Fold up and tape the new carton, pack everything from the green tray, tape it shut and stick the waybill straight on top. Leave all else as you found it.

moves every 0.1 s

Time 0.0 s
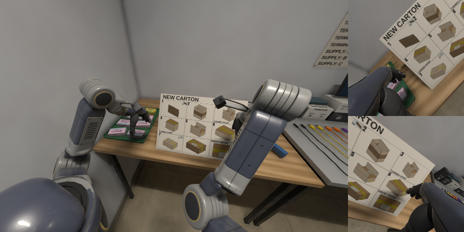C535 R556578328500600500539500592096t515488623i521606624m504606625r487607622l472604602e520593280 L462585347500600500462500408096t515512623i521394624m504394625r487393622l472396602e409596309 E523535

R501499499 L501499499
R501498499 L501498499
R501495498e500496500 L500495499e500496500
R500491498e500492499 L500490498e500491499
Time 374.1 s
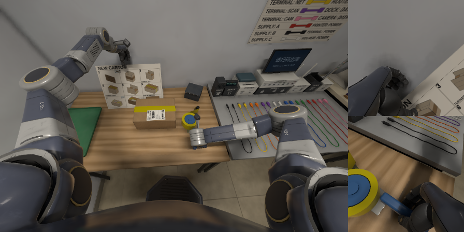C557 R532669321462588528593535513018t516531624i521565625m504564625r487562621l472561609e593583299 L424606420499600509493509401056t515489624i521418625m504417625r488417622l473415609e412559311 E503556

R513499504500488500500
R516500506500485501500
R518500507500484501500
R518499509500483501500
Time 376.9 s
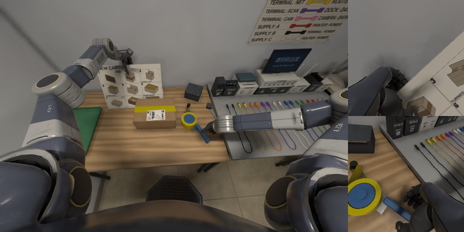C557 R546653330454588506574535557045t515517624i522577625m504577625r487576622l472578610e609554290 L424616420500600509493509401056t515489624i521418625m504417625r488417622l473415609e414565312 E503556

R515484508500503501500i499500500
R515485507500502501500
R509490504
hold
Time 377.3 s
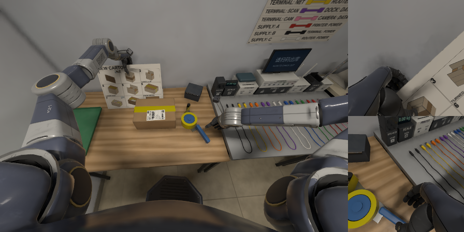C557 R552648333453588508576536555046t515516624i521577625m504578625r487578622l472580610e611548287 L424616420499600509493509401056t515489624i521418625m504417625r488417622l473415609e413565312 E503556

R500500499
hold
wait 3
R501500499
hold
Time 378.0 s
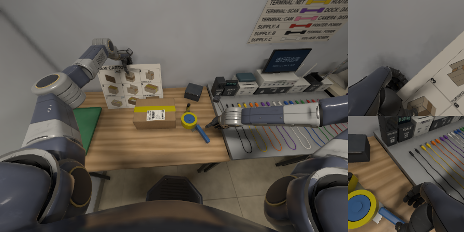C557 R552648333453588508576536555046t515516624i521577625m504578625r487578622l472580610e612548286 L424616420499600509493509401056t515489624i521418625m504417625r488417622l473415609e413565312 E503556

hold
hold
L500499500t500495500i500505500m500505500r500505500l500505500
L500499502
R500499499 L500499502t500495500i500505500m500505500r500505500l500505500
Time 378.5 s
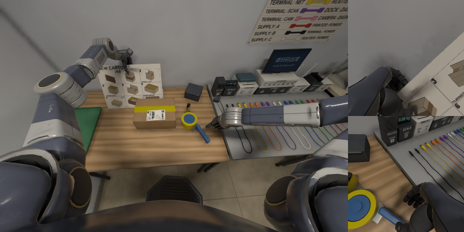C557 R552648333453588508576536555046t515516624i521577625m504578625r487578622l472580610e612548286 L423616421499600509493509401050t515486624i521421625m504421625r488420622l473419609e415565313 E503556

L500498499t500496500i500505500m500505500r500505500l500505500
L500496494499500500500t500496500i500505500m500505500r500505500l500505500
L500493489498500500500t500496500i500505500m500505500r500505500l500505500
L500488481498500500500t500496500i500505500m500505500r500505500l500505500
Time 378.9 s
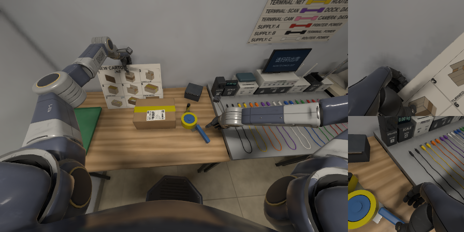C557 R552648333453588508576536555046t515516624i521577625m504578625r487578622l472580610e612548286 L423615420499600507493507400039t515481624i521427625m504427625r488426622l472425609e413564312 E503556

L500486472497500499500t500496500i500505500m500505500r500505500l500505500e472488485
L501485466496500499500t500496500i500501500m500505500r500505500l500505500e471487481
L502485464496500500500t500496500m500505500r500505500l500505500e474489481
L502487469497500500500t499496500m500505500r500505500l500505500e480490483
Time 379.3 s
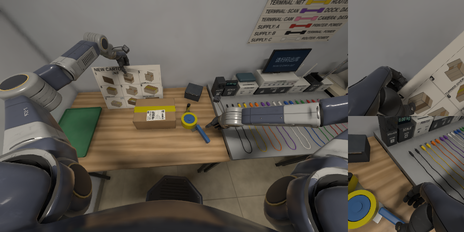C557 R552648333453588508576536555046t515516624i521577625m504578625r487578622l472580610e612548286 L424609406500600503494503400031t516477624i521429626m504432626r488432622l472431609e400559303 E503556

L502489476497500500500t499495500m500501500r500505500l500505500
L502488488t500495500m500499500r500505500l500505500
L501488498499501499500t500495500r500505500l500505500
L501493500t500495500r500500499l500505500
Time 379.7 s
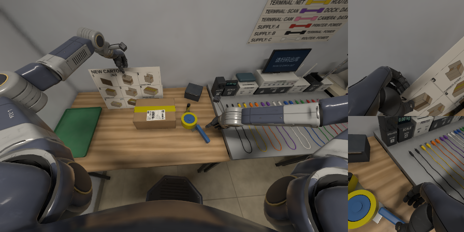C557 R552648333453588508576536555046t515516624i521577625m504578625r487578622l472580610e612548287 L425604401500600500493500400025t515471624i521429626m504433626r488438622l472438609e396555300 E503556

L500497499500500500500t500495500r500499500l500505500
Lt500495500l500506500
Lt500495500l501506500
Lt500496500
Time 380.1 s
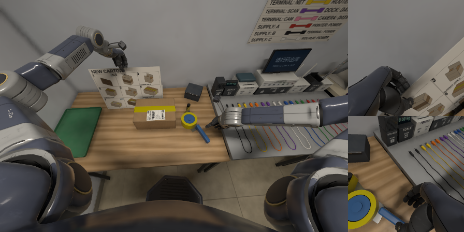C557 R552648333453588508576536555046t515516624i521577625m504578625r487578622l472580610e612548286 L425603401500600500493500400020t515465625i521429626m504432626r487436622l472444609e396555300 E503556

Lt500495500
Lt500496500l500501500
L499500500t500496500
Lt500495500
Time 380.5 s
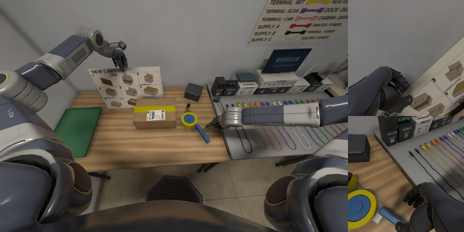C557 R552648333453588508576536555046t515516624i521577625m504578625r487578622l472580610e612548286 L424604401500600500493500400015t515460625i521429626m504432626r487436622l473447609e397555300 E503556

Lt501491497i500507499m500505499r500502499l500489500
Lt502478489i500515496m500509497r500504499l500490500
Lt504467480i499522493m500512495r500505498
Lt504471481i499519493m501510496r500505499
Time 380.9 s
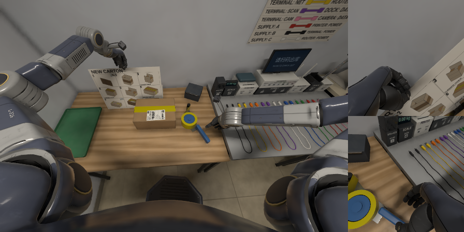C557 R552648333453588508576536555046t515516624i521577625m504578625r487578622l472580610e612548286 L424604401500600500493500400000t516448620i521435624m504437624r487439621l472437609e397555300 E503556

Lt504474483e502504502
Lt504475484r501504499e502514503
Li500519493r501504499e504521503
Lm500509496e506524504
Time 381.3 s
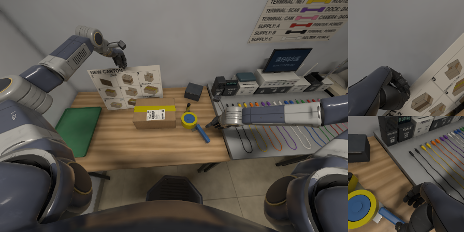C557 R552647333453588508576536555046t515516624i521577625m504578625r487578622l472580610e612547286 L424603401500600500493500400000t517447620i520435624m505438624r488441621l472437609e397560300 E503556

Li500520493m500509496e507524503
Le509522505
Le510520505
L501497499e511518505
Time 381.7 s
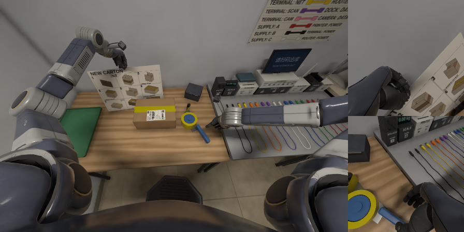C557 R552648333453588508576536555046t515516624i521577625m504578625r487578622l472580610e612548286 L424604401500600500493500400000t517448620i520435625m504438624r488442621l472437609e400571301 E503556

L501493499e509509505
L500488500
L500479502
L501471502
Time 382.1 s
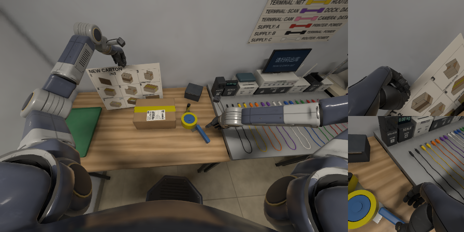C557 R552648333453588508576536555046t515516624i521577625m504578625r487578622l472580610e612548286 L424599402500600500493500400000t517448620i520435625m504438624r488442621l472437609e402571303 E503556

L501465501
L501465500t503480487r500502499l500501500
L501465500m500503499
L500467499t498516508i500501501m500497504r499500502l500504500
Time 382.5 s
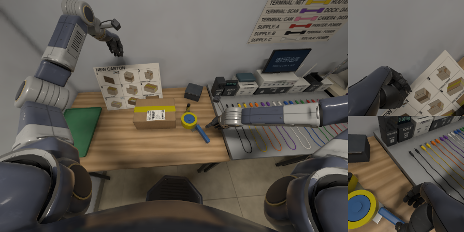C557 R552648333453588508576536555046t515516624i521577625m504578625r487578622l472580610e612548287 L425584403500600500493500400000t517441617i521436625m504444622r488444620l472438609e404562307 E503556

L500471496t498516507i500503501m500499504r499501502l500506500
L502476492m500500502r500502502l500506500e501485501
L504482486t499509503i500506500m500504501r500505500l500506500e495491497
L505489480i500506500m500505500e490498493
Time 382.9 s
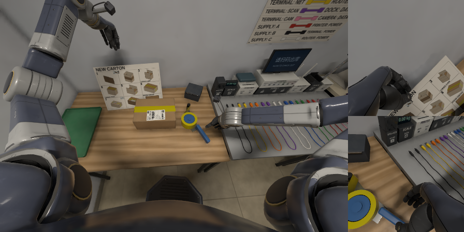C557 R552648333453588508576536555046t515516624i521577625m504578625r487578622l472580610e612548286 L425573400500600500493500400000t515456624i521440626m504444625r488446622l472444610e404557306 E503556

L508494474i500506499m500505500
L511498468i500507500m500504500
L513498466i500506500
L513499467t500496498i500504499m500501499
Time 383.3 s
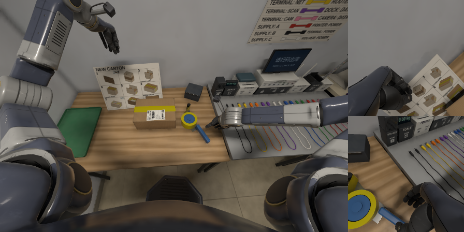C557 R552648333453588508576536555046t515516624i521577625m504578625r487578622l472580610e612548286 L430572387500600500493500400000t515458625i521446626m504449626r487449621l472447609e397560301 E503556

L511499472t501486495i500507497m500504498
L509500478t503475489i499512494m500507496
L505500487t506460476i498521489m501512494e496499496
Lt506463477m501511494e498497498
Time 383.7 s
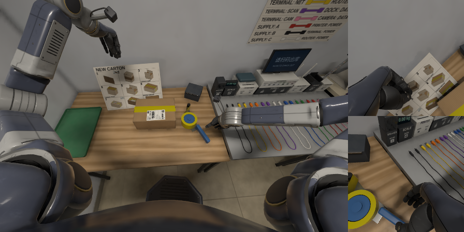C557 R552648333453588508576536555046t515516624i521577625m504578625r487578622l472580610e612548287 L434572378500600500493500400000t514453623i521447626m505450625r487449621l472447609e394562297 E503556

hold
Lt505466478
Lt505468480i497521489
Lt505470482i497520490m500510494
Lt505471482
Lt506469481m500511494
Lt506467479i497521489
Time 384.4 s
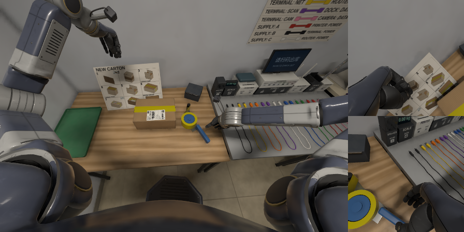C557 R552648333453588508576536555046t515516624i521577625m504578625r487578622l472580610e612548287 L434572378500600500493500400000t515450622i523447626m506450625r487449621l472447609e393561297 E503556

L500500500
L497508510t504478487i498514493m499506496r500496501l500496500
L494518523501499500500t501504499i499498498m499492500r500491500l499489501
L490528539502498500500t500524503i499488500m499480502r500481500l500485500
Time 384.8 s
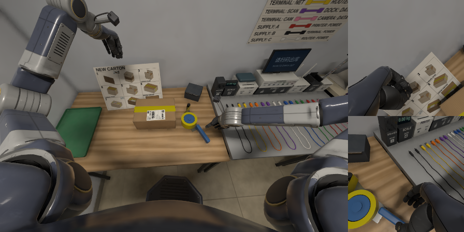C557 R552648333453588508576536555046t515516624i521577625m504578625r487578622l472580610e612548287 L432577386500600501494501400000t515451621i522444625m505446625r487443622l471440610e395563299 E503556

L486535551502498500500t500527503i498486500m499484501l500487500
L483538556502498500500i499486501m499487500r500488500
L482539555503497501500l501494499e530502522
L484534546503497501500t500504500i500497500
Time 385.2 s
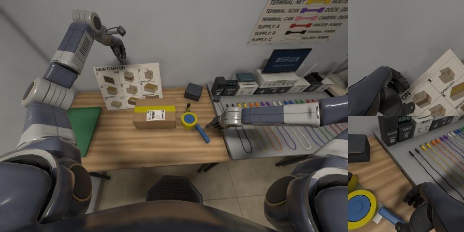C557 R552648333453588508576536555046t515516624i521577625m504578625r487578622l472580610e612548286 L424594410500600502498502400032t515476625i521429626m504430625r487428622l472428609e406566307 E503556

L486526536503498501500
L490523529
L494522520503499500500
L497518511
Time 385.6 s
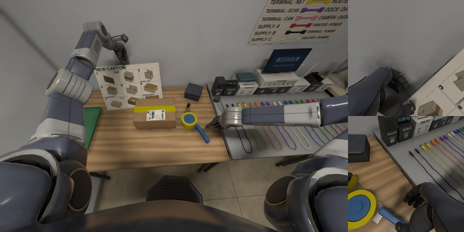C557 R552647333453588508576536555046t515516624i521577625m504578625r487578622l472580610e611548286 L420605421500600505499505400034t515478625i521429625m504429625r487428622l473427609e420564315 E503556

L498509503
hold
hold
L500499498
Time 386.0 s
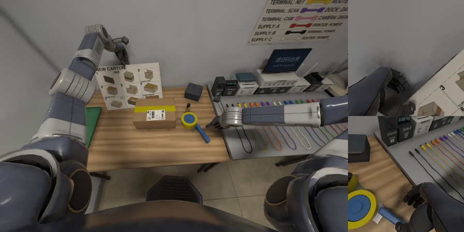C557 R552647333453588508576536555046t515516624i521577625m504578625r487578622l472580610e612548286 L420606422500600505499505400034t515478625i521429625m504429625r487428622l473427609e421564316 E503556

hold
L501499498
hold
hold
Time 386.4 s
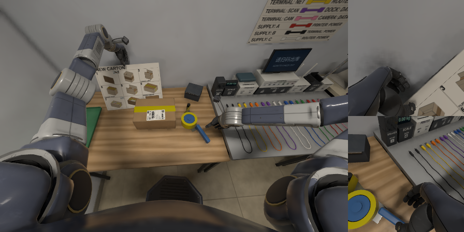C557 R552647333453588508576536555046t515516624i521577625m504578625r487578622l472580610e612548286 L420606422500600505499505400034t515478625i521429625m504429625r487428622l473427609e422564316 E503556

L500499496
hold
hold
L501499497
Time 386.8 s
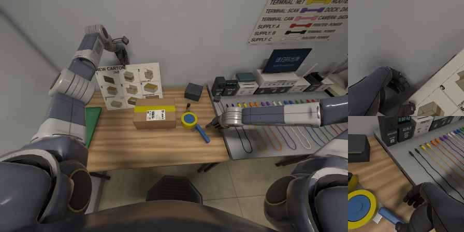C557 R552647333453588508576536555046t515516624i521577625m504578625r487578622l472580610e612548286 L420606422500600505499505400034t515478625i521429625m504429625r487428622l473427609e421564315 E503556

hold
L500500497
L499505497
L499512497
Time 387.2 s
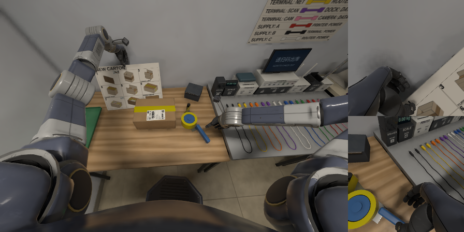C557 R552647333453588508576536555046t515516624i521577625m504578625r487578622l472580610e612548286 L420608422500600505499505400034t515478625i521429625m504429625r487428622l473427609e420565315 E503556

L499517497
L500519498
L500516499
L501512498
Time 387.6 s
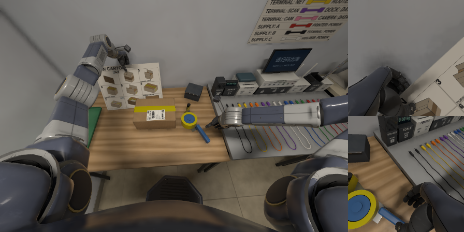C557 R552647333453588508576536555046t515516624i521577625m504578625r487578622l472580610e612548286 L419616422500600505499505400034t515478625i521429625m504429625r487428622l473427609e421569315 E503556

L501506498
hold
hold
hold
Lt500496500i500503500m500503500r500503500l500503500
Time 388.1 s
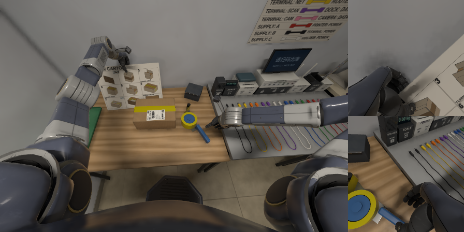C557 R552647333453588508576536555046t515516624i521577625m504578625r487578622l472580610e612548286 L420617422500600505499505400034t515478625i521429625m504429625r487428622l473427609e422570315 E503556

Lt500493500i500505500m500505500r500505500l500505500
Li500505500m500505500r500505500l500505500
Lt500494500i500505500m500505500r500505500l500505500
Lt500500499i500505500m500505500r500505500l500505500
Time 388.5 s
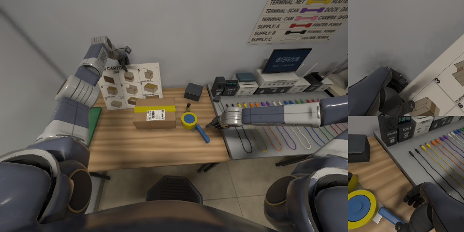C557 R552647333453588508576536555046t515516624i521577625m504578625r487578622l472580610e612548286 L420617422500600505499505400022t515472625i521435626m504435625r487434622l472433609e422570315 E503556

Li500505500m500505500r500505500l500504500
Li500506500m500505500r500505500l500504500
Lt500501500i500506500m500505500r500505500l500504500
Li500506500m500505500r500505500l500504500
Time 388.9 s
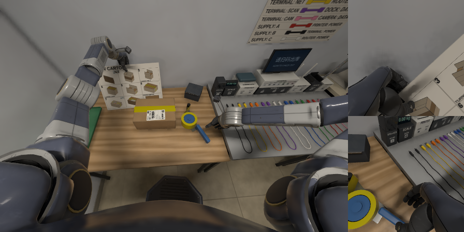C557 R552647333453588508576536555046t515516624i521577625m504578625r487578622l472580610e612548286 L420617422500600505499505400017t515474624i521442626m504442626r487441622l472438609e422570315 E503556

Li500506500m500505500r500505500l500504500
Li500506500m500505500r500505500l500504500
Li500505500m500506500r500506500l500504500
Lt501491499i500505498m500502499r500507500l500508500
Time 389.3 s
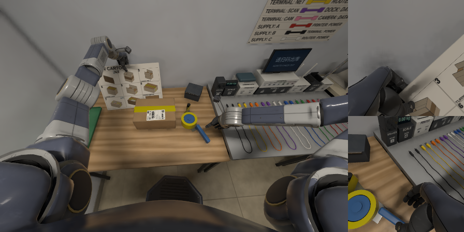C557 R552647333453588508576536555046t515516624i521577625m504578625r487578622l472580610e612548286 L420617422500600506499506400012t515474624i521447626m504448626r487447622l472443609e422570315 E503556

Lt502477493i499512494m500504497l500507500
Lt504463485i498518490m501507495
Lt505461481i498519489m501508495
Lt504463482i498519491m501507497r500502500l501502499
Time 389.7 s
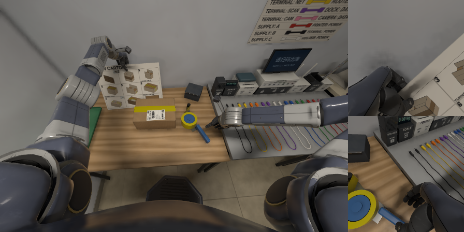C557 R552647333453588508576536555046t515516624i521577625m504578625r487578622l472580610e612548286 L420617422500600504500504400000t516467623i522451623m505452622r487451622l472449609e422569315 E503556

L501498498501500500500t504463482i497519491
Lt504464482l502503499
Li498520490
hold
